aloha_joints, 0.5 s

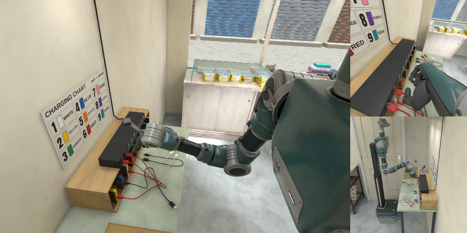R joints 5 16 -3 110 -22 -90 103, 520 -324 164, 52 2 -86, -3 -100 -4, 10, tips 16 29 106, 17 66 108, 7 44 67, -10 41 59, -22 40 53. Torso joints 903. Base. Camera 291 279 731, 8 -84 -54, -99 -12 3
[0.089, 0.281, -0.045, 1.914, -0.386, -1.570, 1.797, 0.11, 0.016, 0.029, 0.106, 0.017, 0.066, 0.108, 0.007, 0.044, 0.067, -0.010, 0.041, 0.059, -0.022, 0.040, 0.053, 0.903, 0.000, 0.000, 0.000]

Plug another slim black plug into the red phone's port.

[-0.067, 0.373, 0.093, 1.717, -0.337, -1.238, 1.889, 0.10, 0.017, 0.029, 0.106, 0.017, 0.065, 0.108, 0.007, 0.043, 0.073, -0.010, 0.040, 0.065, -0.022, 0.040, 0.058, 0.904, 0.000, 0.000, 0.000]
